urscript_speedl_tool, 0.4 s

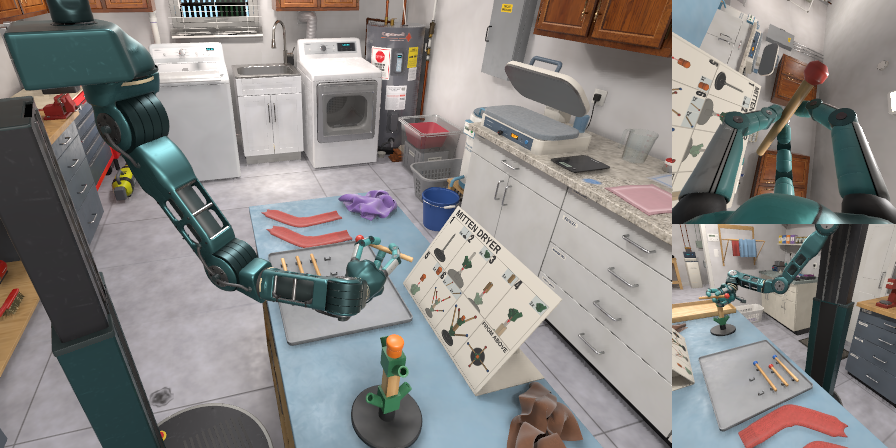R 115 549 791, 44 -11 89, 9 -98 -17, 19, tips 0 -10 153, 18 11 152, -18 11 153. Base. Camera 834, 0 52 85, 100 -1 0

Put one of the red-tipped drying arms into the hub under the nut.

speedl(in_tool([-0.075, 0.077, -0.071, -0.32, -0.43, 0.47]), a=5)
rq_move(248)
set_thumb([0.000, 0.000, 0.000])
set_index([0.000, 0.000, 0.000])
set_middle([0.000, 0.000, 0.000])
set_base([0.000, 0.000, 0.000])
